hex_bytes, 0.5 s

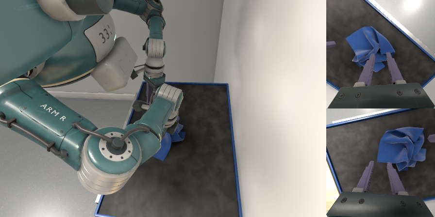R -68 538 354, -22 97 11, 44 0 90, 37. L -99 529 518, -19 97 -15, -57 1 82, 32. Camera 1620, -7 73 68, 99 10 0

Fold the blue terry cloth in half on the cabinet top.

7FE7BBABF7F983A84194886E84FAB87FF83C760A42
